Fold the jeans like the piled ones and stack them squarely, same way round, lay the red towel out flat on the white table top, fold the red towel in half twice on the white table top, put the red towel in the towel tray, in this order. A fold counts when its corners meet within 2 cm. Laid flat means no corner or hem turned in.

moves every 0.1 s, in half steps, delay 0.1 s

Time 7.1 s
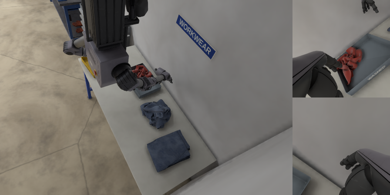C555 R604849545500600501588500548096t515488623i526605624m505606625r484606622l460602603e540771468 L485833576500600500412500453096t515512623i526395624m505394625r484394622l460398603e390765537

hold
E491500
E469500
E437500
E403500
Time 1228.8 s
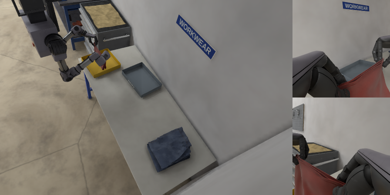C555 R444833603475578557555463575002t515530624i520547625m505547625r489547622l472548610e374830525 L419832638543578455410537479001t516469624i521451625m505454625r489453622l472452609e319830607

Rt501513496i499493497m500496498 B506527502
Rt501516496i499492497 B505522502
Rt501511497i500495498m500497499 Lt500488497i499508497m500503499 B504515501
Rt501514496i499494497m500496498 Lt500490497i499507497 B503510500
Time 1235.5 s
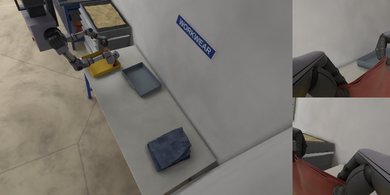C555 R467864635485581556556460573002t515531624i521549625m505548626r489547622l472548610e394825550 L443864670546582465412540475001t515470624i520453624m505453625r489453622l472452609e337825633

R470526477500504497500 L468528475504496498500
R467526477498504499500 L468528475503496500500
R471526479498504499500 L471526479502498501500
R482516487 L482516487502498501500
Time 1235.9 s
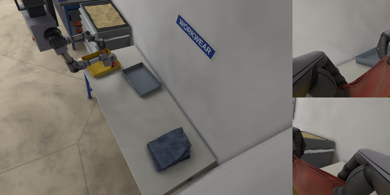C555 R461869630488582556557459571002t515531624i521549625m505548626r489547622l472548610e386827546 L436869665548582469413541474001t515470624i520454624m505453625r489453622l472452609e331827627

R493506495 L493506495
hold
hold
hold
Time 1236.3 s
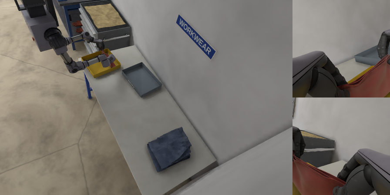C555 R459871629489582556558459571002t515531624i521549625m505548626r489547622l472548610e383828544 L435871664548582469413541474001t515470624i520454624m505453625r489453622l472452609e328828624

hold
R500500500
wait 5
R489510492500500497500 L489510492502500501500
R480520483498502496500 L479520485503498500500
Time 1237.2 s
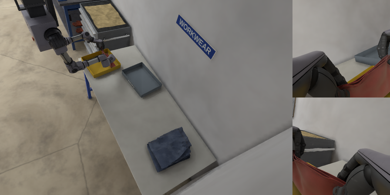C555 R459871629488582556558459571002t515531624i521549625m505548626r489547622l472548610e383828544 L435871664548582469413541474002t515470624i520453624m505453625r489453622l472452609e328828625

R472528478498502496500 L471528479504498501500
R475528480498502496500 L472526480504496501500
R478526482500504497500 L477524481
R475526483500504497500 L477526481503498500500
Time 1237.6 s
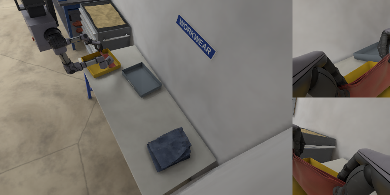C555 R455876626492583555557459571002t515531624i521549625m505548626r489547622l472548610e378829541 L429876661548583472413541473002t515470624i520453624m505453625r489453622l472452609e324829620

R474528482498502496500 L475528480504498501500
R474526482498502496500 L477528481504496501500
R477526481498502496500 L477526481504496501500
R477526481498502496500 L475526483504498501500
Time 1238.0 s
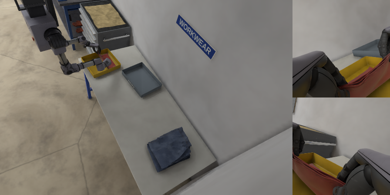C555 R449882622495584555558458570002t515531624i521549625m505548626r489547622l472548610e372829539 L425881657548584476413542473002t515470624i520453624m505453625r489453622l472452609e319830615

R477528481498504496500 L474528482504498501500
R475528483 L475530480504498501500
R474528482498502496500 L475528480504496501500
R475526480498502496500 L477528481
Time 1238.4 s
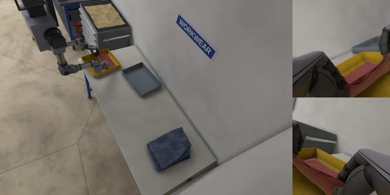C555 R444887618498584554559457569002t515531624i521549625m505548626r489547622l472548610e367830536 L419887653549585479414543472002t515470624i520453624m505453625r489453622l472452609e315830611

R477526481498504496500 L477526481504498498500
R475526483498504496500 L475526483506496499500
R475526483 L474526482
R475526483500502497500 L477526481502498501500
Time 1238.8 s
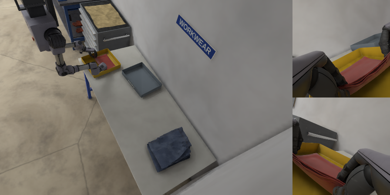C555 R440893614502585552559457568002t515531624i521549625m505548626r489547622l472548610e362829534 L414893650550585483415544471002t515470624i520453624m505453625r489453622l472452609e311829608

R486516488 L485516490
R493506495 L495506497502500501500
L500500500
hold
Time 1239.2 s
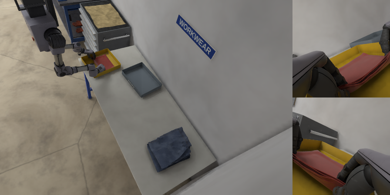C555 R436896612504585552559456568002t515531624i521549625m505548626r489547622l472548610e360829532 L411896647549586485415544471002t515470624i520453624m505453625r489453622l472452609e309829606

hold
hold
Rt500508498i500496499m500499499r500503501l499503500 Lt500492498i500502499m500500499r500498500l499497501
Rt500498500i501510502m500512501r499511501l497512502 Lt500501499i501488502m500488501r499489501l497486502
Rt500487501i502522502m500523502r497530502l495526501 L500500500t500512500i502473502m500476502r498473501l495477501
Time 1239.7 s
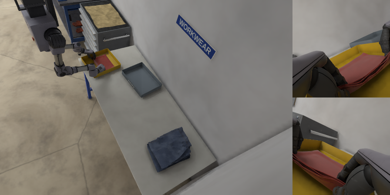C555 R436896612503585552559456568003t515531624i521549625m505549626r489549622l471550610e360829532 L411896647549586485415544471002t515470624i520453624m505452625r489451622l471450610e309829606

Rt500483500i502526500m500531501r498527500l494527500 Lt500515500i503469501m500475500r497472500l495477500
R499500502i502522498m500520499r498518499l496518498 Lm500485499
Rr499507498 Li501489498m500489499r499491499l499493499
Rm500502498l499503499 Ll499494499
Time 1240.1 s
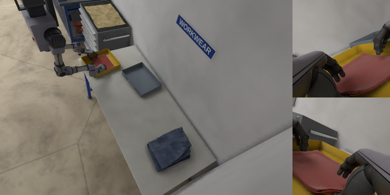C555 R436896612503585552559456568047t515516624i523576626m505578626r487577622l465578610e360829532 L411896647549586485415544471044t515484624i523423626m505427625r486422622l466425611e309829606

Ll499496499
Rr500501500
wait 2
R500498500
L500498500
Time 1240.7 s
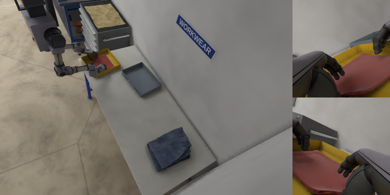C555 R436896612503585552559456568050t515514624i523579625m505579625r486579622l465580609e360829532 L411896647549586485415544471049t515486624i523421625m505421626r486420622l465420609e309829606

hold
hold
R500498500 L500498500
hold
R498498499 L500498497
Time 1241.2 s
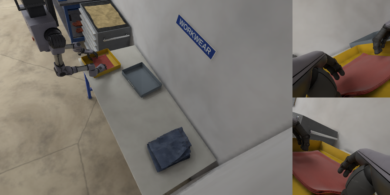C555 R436896612503585552559456568050t515514624i523579625m505579625r486579622l465580609e360829532 L411896647549586485415544471049t515486624i523421625m505421626r486420622l465420609e309829606

R495498497 L496498495
R493496495 L493496495
R492496494 L492496497
R492496494 L492496494
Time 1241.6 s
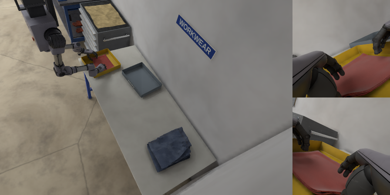C555 R435896612503585552559456568050t515514624i523579625m505579625r486579622l465580609e359829531 L410895647549586485415544471049t515486624i523421625m505421626r486420622l465420609e308829605

R490498493 L490496493
R490498493 L489496492
R492496494 L492498494
hold
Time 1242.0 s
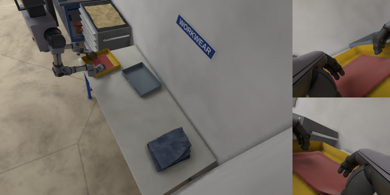C555 R433895610503585552559456568050t515514624i523579625m505579625r486579622l465580609e357829530 L408894645549586485415544471049t515486624i523421625m505421626r486420622l465420609e307829603

hold
hold
R500478500 L500478500
R498458499497500500500 L498456499499500502500
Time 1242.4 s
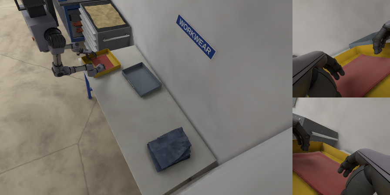C555 R433894610503585552559456568050t515514624i523579625m505579625r486579622l465580609e356829530 L408894645549586485415544471049t515486624i523421625m505421626r486420622l465420609e306828603

R499446494496500502500 L496446499499500504500
R500448490495500504500 L492448504498500506500
R506454477493502503500 L484454513500498507500
R509464467493502503500 L473464518500498507500
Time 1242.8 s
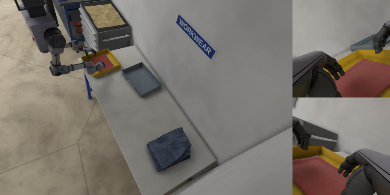C555 R433885609502587550559459569050t515514624i523579625m505579625r486579622l465580609e351827531 L407884645547587484414541471049t515486624i523421625m505421626r486420622l465420609e305827598

R510470458493500503500 L465470522
R511478456495500504500 L464478524499500504500
R513484453496500502500 L460484528500500507500
R514490452494500501500 L459490530500500507500
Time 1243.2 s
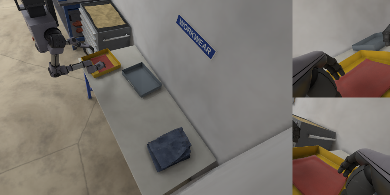C555 R434878601501589546561463570050t515514624i523579625m505579625r486579622l465580609e350827525 L400878650543589485412538470049t515486624i523421625m505421626r486420622l465420609e300827599

R516492450493500503500 L458494529500500507500
R513494453493502503500 L459496527
R509496470 L476498517500500503500
hold
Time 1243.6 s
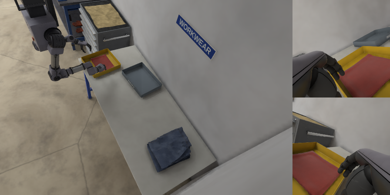C555 R437876590499591542562467571050t515514624i523579625m505579625r486579622l465580609e353827515 L392876656539591484411533470049t515486624i523421625m505421626r486420622l465420609e291827605

hold
hold
R485500487t500498500i500502500m500502500r500502500l500501500 L484500491t500501500i500499500m500498500r500499500l500499500
R473500476501500498500t500495500i501505500m500505500r500505500l499504500 L468500483t500505500i500495500m500495500r500496500l499496500
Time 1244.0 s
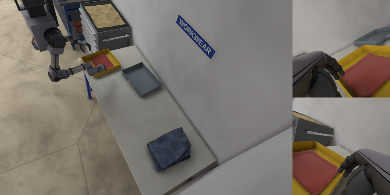C555 R438876589500591542562467571050t515514624i523579625m505579625r486579622l465580609e353827514 L391876657539591485410533470049t515486624i523421625m505421626r486420622l465420609e290827606

R464502468t500492500i501508500m500508500r499508500l498508500 L458500476501500498500t500508500i501492500m500492500r499492500l498492500
R466504469503500500500t500490500i501510500m500510500r499510500 L461500475t500511500i501490500m500490500r499490500l498491499
R469502471504500498500t500489500i501511500m500511500r499511500l499506499 L464500478501500496500t500511500i501490500m500489500r499489499l498492498
R467502470t500489500i501511500m500511500r499511500l498508497 L463502476t500511500i501490500m500489500r499489499l498492497
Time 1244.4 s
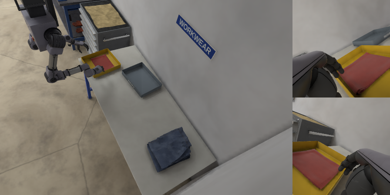C555 R431876582500590543562466571070t515505624i524589626m505589625r485590622l463589609e346823505 L382876652540591485411534470069t515495624i524411625m505411626r485411622l463411609e281823602

R465502470t500489500m500511500r499510500l498510496 L460502477t500511500i501491501m500489500r499489500l498491496
R467502470501500498500t500489499i501506500m500511500r499508500l498510495 L463502476501500498500t500511499i501493500m500489499r499490500l498491496
R469502471t500492499i500505500m500508500r499507500l499507497 L464502478t500508499i501494500m500492500r499492500l498493496
R467500470503498500500i501506499r500505500 L462502478500500497500i501495499m500495500
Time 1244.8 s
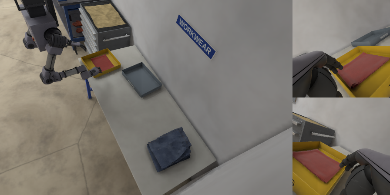C555 R424877577502590544561464570094t515492624i525599626m505602625r484601622l461598605e342820500 L375876648541590486411536470094t515508624i525400626m505398626r484398622l461403606e275820599

R466500471503498500500 L462502478500500497500
R468502473501500498500 L466500479
R480502483 L479500485501500498500
hold
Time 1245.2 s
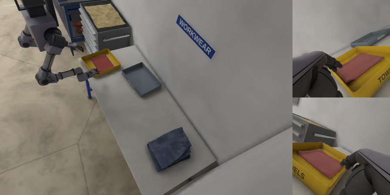C555 R418877571502589545561463570096t515488623i526605625m505606625r484606622l460602603e338815493 L368876643542589486412537470096t515512623i526395624m505394626r484394622l461401605e267815597

hold
hold
L500500500
hold
